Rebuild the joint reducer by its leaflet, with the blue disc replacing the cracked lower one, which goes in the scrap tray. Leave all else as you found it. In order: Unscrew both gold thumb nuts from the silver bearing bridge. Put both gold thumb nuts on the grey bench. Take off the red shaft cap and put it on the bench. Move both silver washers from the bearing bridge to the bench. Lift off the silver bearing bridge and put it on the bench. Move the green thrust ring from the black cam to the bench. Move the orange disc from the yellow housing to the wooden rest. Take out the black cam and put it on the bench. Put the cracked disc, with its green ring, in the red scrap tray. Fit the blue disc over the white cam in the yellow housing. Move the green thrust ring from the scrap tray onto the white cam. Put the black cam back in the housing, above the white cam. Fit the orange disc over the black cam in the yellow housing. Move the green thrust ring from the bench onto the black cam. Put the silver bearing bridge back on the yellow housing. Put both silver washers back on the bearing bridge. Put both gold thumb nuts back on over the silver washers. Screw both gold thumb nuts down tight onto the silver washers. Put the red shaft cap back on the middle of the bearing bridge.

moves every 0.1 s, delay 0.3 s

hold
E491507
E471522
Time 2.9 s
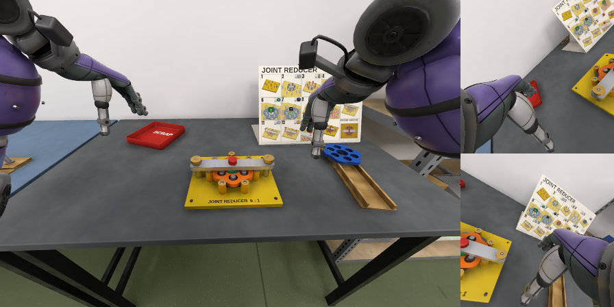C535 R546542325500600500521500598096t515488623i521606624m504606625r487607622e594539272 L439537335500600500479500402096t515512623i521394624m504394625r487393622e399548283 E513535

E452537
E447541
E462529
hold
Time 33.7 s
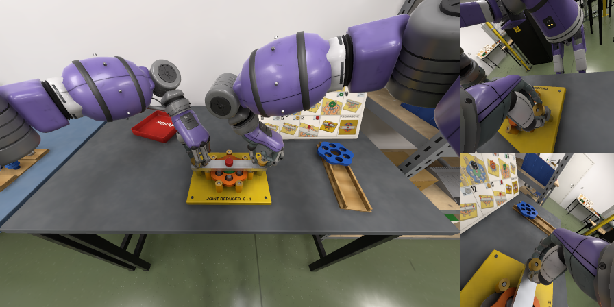C545 R525584326500600500600500496023t515526624i524565625m507564625r490540566e562508297 L476584326500600500426500567020t515470623i524434624m505436623r490459563e413530288 E500545

R501499500501451500500t505545475i496477490r500500497 L501499498500450499500t511456475i489515494m495521491r500499497
R500499501501455500500t503543477i497478491m499481490 L501499500501454499500t515462481i494513495m494518493e481478480
R499500502500458501500t502538482i498481493m496483492r500500497 L501500502501457499500t516467486i499512496m496515494r500499497
R499500501500462501500t501532487i498485495m498486494 L501500501500462499500t513474491i498509498m499510497
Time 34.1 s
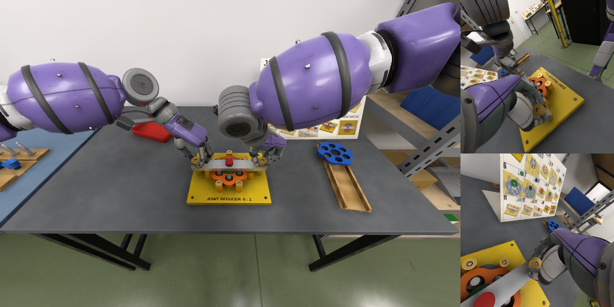C545 R526584326500600500575500567020t517528624i523565625m508562624r490540562e574503293 L476584325499600500400499497019t506470623i524438624m511434624r490459559e399526276 E500545

R500500501500464500500t500527490i499487496m502489496r500501497 L501500500500464500500t508481494i498507498m500507498r500499498e501483497
R500500501500463500500t500523492i498488496m502490496e535512483 L502501499500463500500t505482495r500499499
R500500501500462501500t500521493i499489497m501491497r500501498 L502501499500462500500t504480494i498509497
R500501500500459501500t501520493i498490497r500501499 L502501500500459500500t504473490i498512496m500510496e511498512
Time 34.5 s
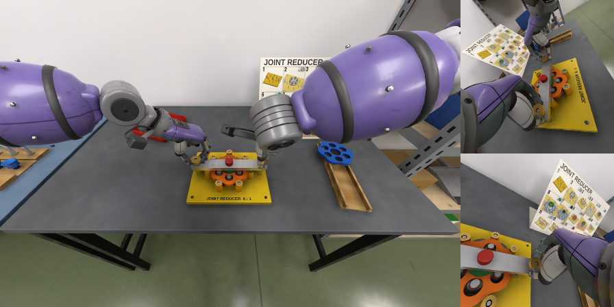C545 R525583326500600500523500597020t516529624i523565625m504563624r490540559e589503286 L476583325499600500420499440021t516471624i524435625m506435624r490457556e396517272 E500545

R500501500500460500500t502522493r500501499 L502501500501460500500t506465484i497516494m499515493
R500501500499464500500t502524491i498488496m500489495r500501499 L501501500501463500500t506462483i497518494m499516493e519497518
R500501500499466500500t502526491i498487496m500488495e507494491 L501501500501465500500t507460481i497520493m499518492
R500501500500467500500t503529489i498486495m500486494 L501501501500467500500t507459479i497521492m500518492
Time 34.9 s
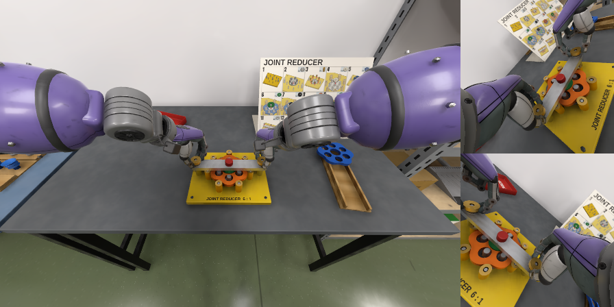C545 R525584326500600500466500594021t514528624i524565625m506563625r490542556e601508279 L476584325500600499465499406021t516471624i524435625m506435624r489457555e400516276 E500545

R500500500500468500500t503531488i497484495m500485494e506510498 L501501501500467500500t506460480
R500500500500469500500e511528500 L501501501500469501500t505462482i498519493m501516493
R500500500500469501500i498485495e510535502 L501501501500469501500t504465484i498518493m501514494
R500501500500465500500t503529489m500486494e504540508 L501501501500465501500t503468486i498517494m501513495
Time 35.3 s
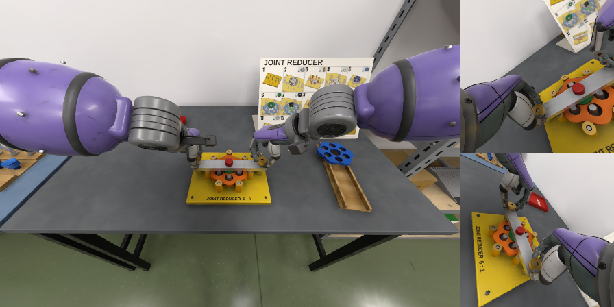C545 R525583326501600500421501562021t514528624i524565625m505563625r490543556e604508276 L476583325501600500521500402020t517470624i523435625m504436624r489457555e410515284 E500545

R500501500500458500500e495543513 L500501501499458500500t503470488i498515495m501512496e535502518
R500501499500451500500t503526491i497487496m500488495 L501501501499452500500t503472490i498514496m501511496e541493516
R501501500500446500500t503525491i497488496 L501501501499447501500t503474490i498513496e546484513
R501501500500444500500t503524491 L500501500499445501500t503475491i498512496m501510496e547478508
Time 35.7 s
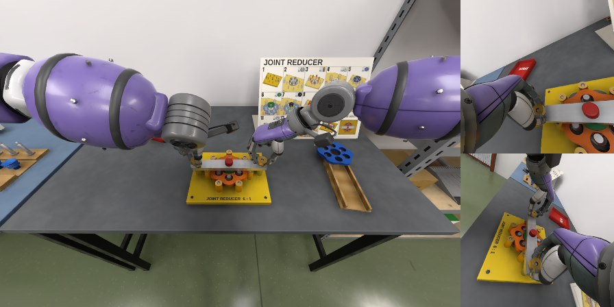C545 R525583326500600500401500514020t514528624i524564625m506563625r490543556e605524279 L476583325501600500567500426020t516471624i524435625m505436624r489457555e422515291 E500545

R501501500500443499500m500488495 L500501500500443501500t503476491e541486506
R501501500500451499500 L501501500500450501500t503474491i498513496m500511496
R501501500500472499500 L500501500500471500500t504473490i497514496m500512495
R501501499500490499500 L500501500500490500500t504471489i497515495m500514495
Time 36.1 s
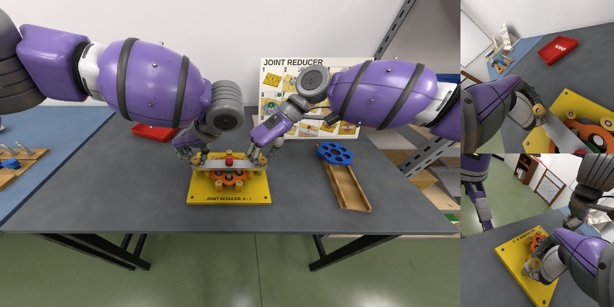C545 R525583326499600500415499447021t514528624i523565625m505564625r490543556e591530290 L476583325501600500599499485021t515471624i524435625m506435625r489457555e440508295 E500545

hold
Rt502526491i498487496 Lm499513495
R501500500t502517495i499491498m500492497 Lt503481494i498510497m499509497
Rt500504499i500498499m500498499 Lt501495499i500502499m500502499
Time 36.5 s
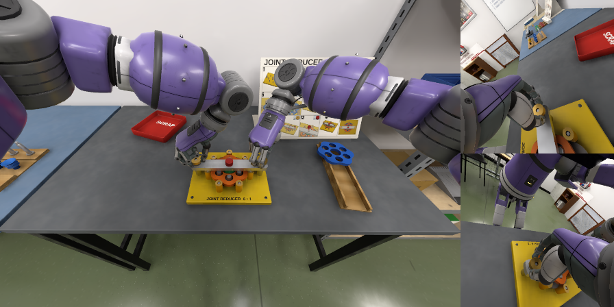C545 R525583326499600500440499420021t514528624i523565625m505563625r490543556e585530294 L476583325500600501598500522021t514471624i524435625m506435625r489457555e442510296 E500545

Rt500499500i500501500m500501500 Lt500501500i500499500m501499500
R502500500t500499500i500501500m500501500 Lt500501500i500499500m501498500
Rt500499500i500502500m500502500 Lt500502500i500498500m500498500
Rt501498500i500502500m500502500 L500500500t500502500i500498500m500498500
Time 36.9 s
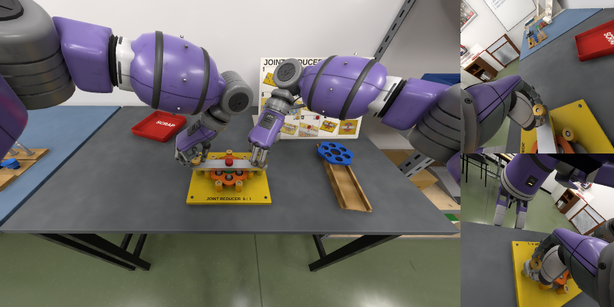C545 R525583326499600499440499420023t514527624i524565625m505564625r490543556e584530294 L476583325500600501598500522022t514472624i524434625m506434625r489457555e442510296 E500545

Rt501493500i500507500m500507500r500499502 Lt500508500i500493500m500493500r500501502
Ri500508500m501509499r500499505 Li499492500m500493500r500501505
Ri500505500r500499505 Lt501506500i499495500m500495500r500501505
Rm501503500r500499506 Lt501502500m500499500r500501505
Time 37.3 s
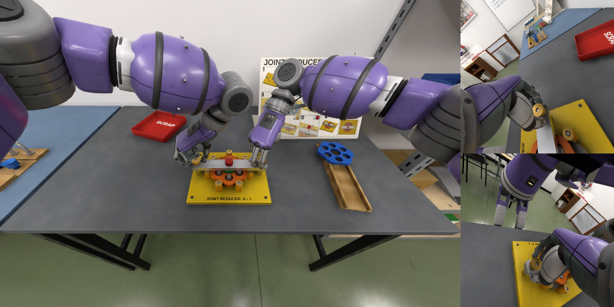C545 R525583326500600500440500420028t514525624i524568625m505567626r490543556e585530293 L476583325500600501598500522028t514474624i524432625m506431625r489457555e442510296 E500545

Rr500499505 Lr500501505
Rr500499505 Lr500501504
R500500500500507500500m500499500 L500500500500507500500r500501503e500496499
R499500500500528500500 L500500500500527500500
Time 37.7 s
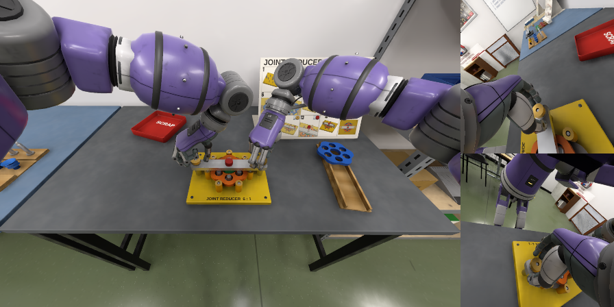C545 R526583326500600500440500420041t515519624i524574625m506575625r490541562e585530294 L476583325500600501598500522040t515481624i523425625m506426625r490458562e442510296 E500545

R500500500500547500500 L500500500500546500500r500501501e485486493
R501500499500555500500 L500500500500555500500
R500499499500555500500e538489470 L500499500500555500500e472487488
R499500500500552501500 L500500500500551500500
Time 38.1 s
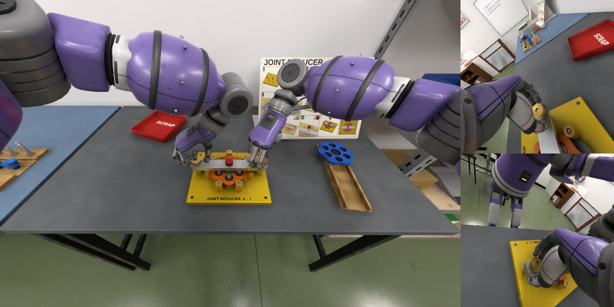C545 R525583326500600500420500439040t515519624i524574625m506575625r490540566e593530288 L476583325500600500600500495040t515481624i523426625m506426625r490460565e439506294 E500545

R499499500501548501500e521479478 L500499499500547500500e467493485
R499500500501543501500 L500500499500542500500
R499499499501539501500 L500500500500538500500e462506485
R499500499500537501500 L499500501500536500500
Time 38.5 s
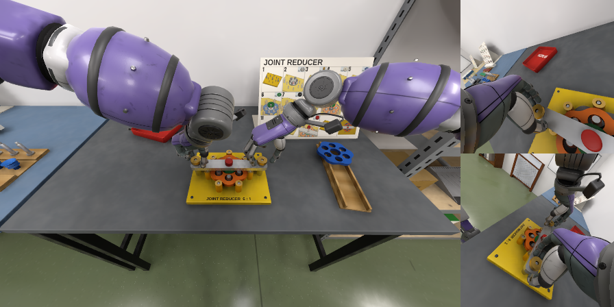C545 R526584326501600499401501513040t515519624i524574625m506574625r490540566e606524278 L476583326500600500567500426040t515481624i523426625m506426625r490460566e426502289 E500545

R499500500500538500500e500498500 L499500501500538499500
R500500500500541500500 L500500500500541499500e461515478
R500499501500544500500 L500500500500543500500e463519478
R499499501501543500500 L499501500499541500500
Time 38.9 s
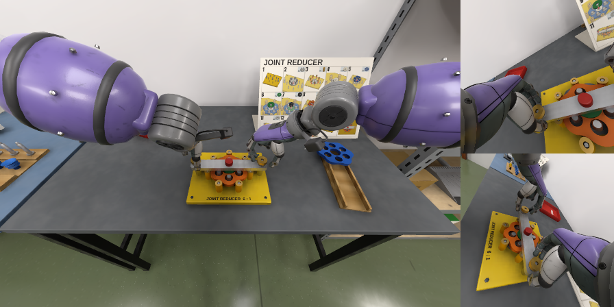C545 R525584326500600500424500565040t515519624i524574625m506574625r490540566e608519276 L477583326499600500516500401040t515481624i523426625m506426625r490460566e412505281 E500545

R499500501501541500500 L498502500499540500500
R500500501500539500500 L499500501499538499500
R500500500500537500500 L500499502500535499500
R500500500500533499500e472498520 L500499502500532499500e495511499
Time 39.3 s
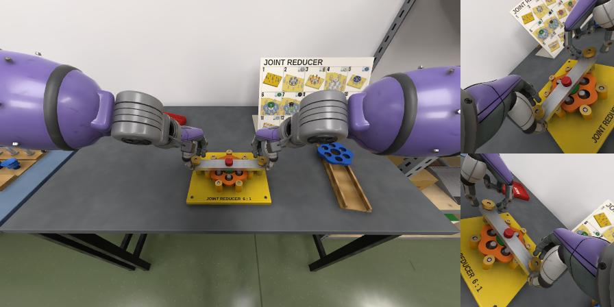C545 R525583326500600500476500597040t515519624i524574625m506574625r490540566e602519282 L477583325499600500455499411040t515481624i523426625m506426625r490460566e400510273 E500545

R500501500499533499500 L500500501500533500500e495526503
R500501501499536499500 L499501501500536500500e495539506
R500501500499540499500e465499518 L499501500500540500500e502540510
R499500500499544499500e460486516 L499500500500544499500e503522507
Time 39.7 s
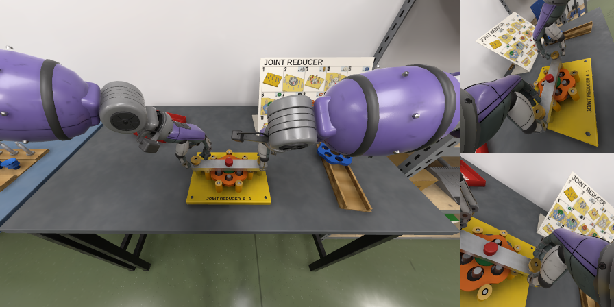C545 R525583326499600501528500596040t515519624i524574625m506574625r490540566e590520290 L476583325499600500417500445040t515481624i523426625m506426625r490460566e397515273 E500545

R500501499499550499500e455473513 L500500500499550500500e524519525
R500499499500554499500e452469508 L501500501500555501500
R500499500500556499500e456474504 L501501500500556500500
R500499500500550500500e468488503 L501500500500550500500
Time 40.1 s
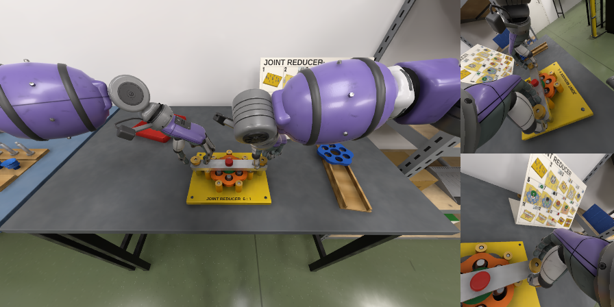C545 R525583326499600500578501562040t515519624i524574625m506574625r490540566e574514296 L476583325500600501400500502040t515481624i523426625m506426625r490460566e402527279 E500545

R499499500499529500500 L500500500500529501500
hold
hold
L500501500500500501500
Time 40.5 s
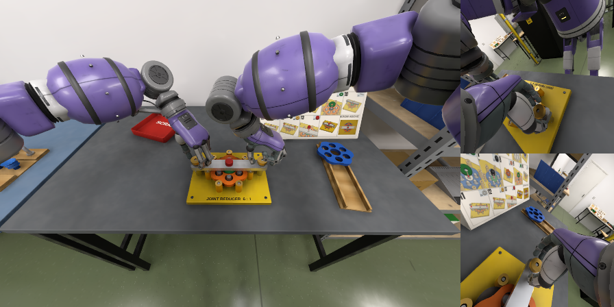C545 R525583326500600501600500493040t515519624i524574625m506574625r490540566e561508297 L477583325501600500428501569040t515481624i523426625m506426625r490460566e416530289 E500545

hold
Rt500503500i500497500m500496500 Lt500496500i500503500m500503500
R501500500t500509500i500491500m500491500 Lt500490500i500509500m500509500
Rt500511500i500489500m500489500 Lt500489500i500511500m500511500
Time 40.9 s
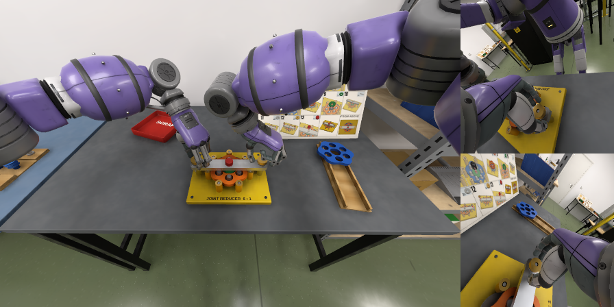C545 R525583326500600500600500490040t515519624i524574625m506574625r490540566e560508297 L476583325500600500430500571040t515481624i523426625m506426625r490460566e416530290 E500545

Rt501508499i500497500m500497499r500500499 L500500501t501490498i500504499m500504499
R500501500t503525491i498490496m500490495r500500497 Lt503473490i499511496m500511495r500499498
Rt506543479i497481492m499481490 Lt506455476i497521491m499519489r500500497
R501500500501493500500t508550470i497475489m499475487r500500497 L501499499500493500500t507450469i496527489m499524487
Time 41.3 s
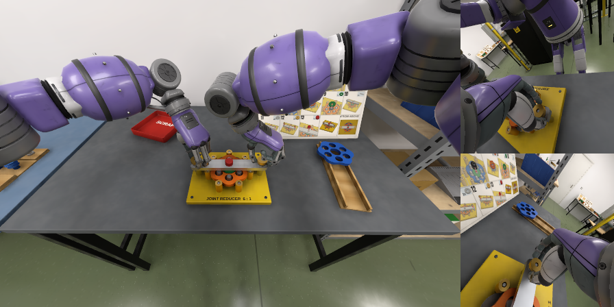C545 R525583326500600500600500491025t515526624i524565625m506566625r490540566e561508297 L476583325500600500430500571025t515474625i524434625m506435625r490460566e416530290 E500545

R502499500501473500500r500500497 L501499499500473500500t507452470r500500497
R502499500500454500500t507550469i496473488m500474487e520487492 L502499499500454500500t507451469i498530488m501525488r500500497e464495475
R503499500500445500500t506547471i494475489m502477488r500500497 L502499500500445500500t503452470i502532487m505520490
R503499500500445500500t504543476i494477491m502479490r500501497e532487487 L502499500500445499500t498454472m505517491r500499497e465488471
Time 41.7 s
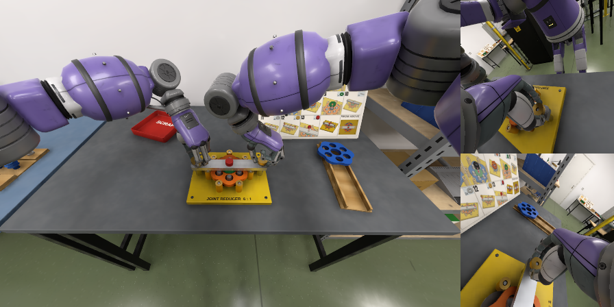C545 R525583326500600500600500500019t516530623i525564624m504564624r490540563e562507297 L476583325499600500424499565019t517469623i520433624m502437623r490460563e412530287 E500545

R502500500500451500500t502540480i501479493m501483492 L502499499501451499500t495456475i502527490m503516492e474482475
R501500501500456500500t496537482m502487494r500501497 L502500499501456499500t493461479i499521492m502512494r500499497
R501500502501459500500t494534485i501480493m502488495e534497485 L502500498500459499500t494466484i498516494m499511495r500499497e491479485
R500500501500462500500t495530488i498485495m502490496r500501498e535505485 L502500500500462499500t497473489i498511496m500509496
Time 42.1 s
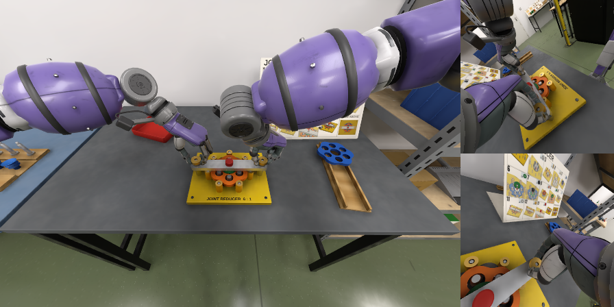C545 R525583326500600500566500575019t521530623i520566625m504561623r490541558e575502292 L476583326499600500401499485019t520471624i524435625m506438624r490459559e399525276 E500545

R501501501500463500500t497526490i497488496m501490495e539514484 L501500501500464500500t502482494i498506498m501507497r500499498e502481497
R502501501500463501500t499520493i498491497m500491496r500502499 L501500502500463500500t505485496i498504499m501507498r500499499
R502501501500461501500t501519494e537515479 L501500502500461500500t506481495i498506499m500510497
R502501501500459500500t502523492i498489497m500489496 L501500502501459500500t507470489i498512496m499514495
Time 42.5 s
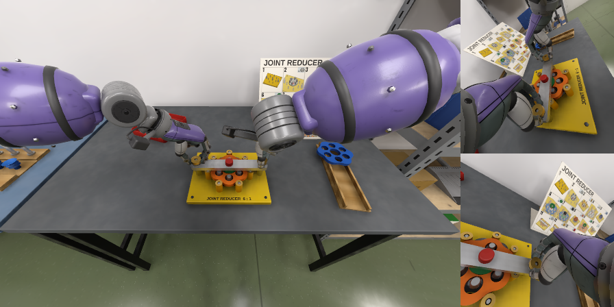C545 R525583326501600500521500598020t513529623i524564625m506565625r490542556e589505286 L476584325500600499421499438020t508471623i525437624m506435624r490458556e396517272 E500545

R502501501500460500500t503531488i497485495m500485494 L501500501501460501500t508463484i497516494m499517493
R502501500500462500500t504534485i497484494m499484493 L501500501501462501500e522497520
R502501500499464500500t504535485i497483494m499483493 L500500501500464500500t509463484i497516495m499518493
R502501501500464501500e507503494 L500500501500464500500t510463484i497516494e527495520
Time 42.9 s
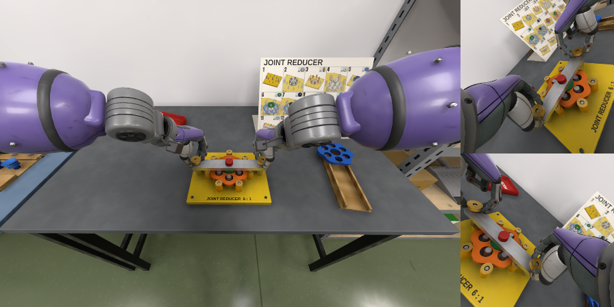C545 R525583326500600500463500593021t513529623i524564625m506565624r490544555e602509278 L476583325500600500468500405021t510471624i524437624m506435624r490457555e401516277 E500545

R502501502500467501500i497482493e508517498 L500500501500466501500t510464485
R501501502500468500500e508529502 L500500501500468502500t509466486i497515494m501516493
R501501502500466500500t504533486i497483494m500484493e505538506 L500501501500466501500t508470488i498514495m501514494
R501501502500460500500e498540510 L500501501500460501500t507473490i498513496m501512495
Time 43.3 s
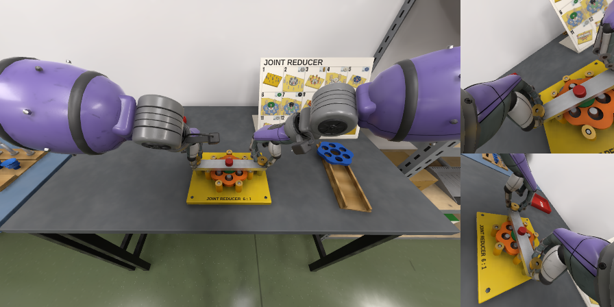C545 R525583326500600500421500562020t513530623i524565625m505565624r490544555e606511276 L477583325501600500520500402020t511471624i524436625m504436625r490457555e411514285 E500545

R501501501500454501500t503531487i497485495m500486494 L501501501499454501500t507475492i498511497m500511496e538503518
R501501501499449501500t503530488 L501501501499450501500t506476492m500510496e543489514
R501501501499446500500 L501501501499447500500t506477493i498510497e545479509
R500501501500444500500t503529489 L501501501500445500500t505478493e542482506
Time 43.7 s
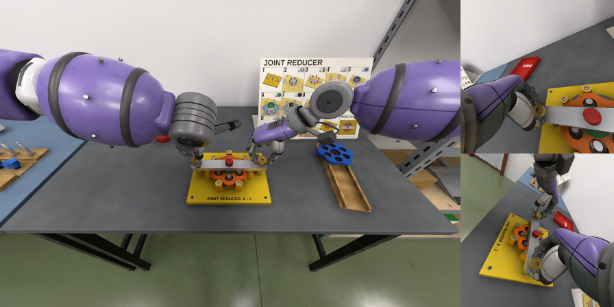C545 R525583326500600501400500503020t513529624i524565625m505564624r490544555e604526280 L476583326500600500575500434021t513471624i524436625m506436625r490457555e425515292 E500545

R501501501500445500500 L501501501500445501500t505476492i498512496m500511496e533494505
R501501501499462500500 L501501501499462501500t505474491i498513496m500512496
R500501500499485499500 L501501501499485500500t506472489i497515495m500513495
Lt506471489m500514494
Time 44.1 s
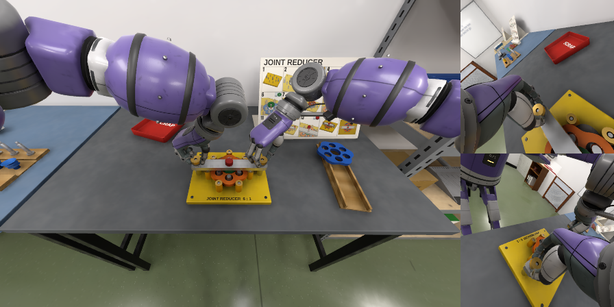C545 R525583326499600501429500429020t513529624i523565625m505565625r490544555e588529292 L476583325500600501600500508021t514471624i524435625m506435625r490457555e441508295 E500545

R501501500
R501501501500500500500t503525491i499487496m501489496 Lt504475491i498514495m500512495
R501501500t501511497i499495498m500495498 Lt502489497i499506498m500505498
Rt500499500i499500500m499500500 Lt500501500i500499500m500499500
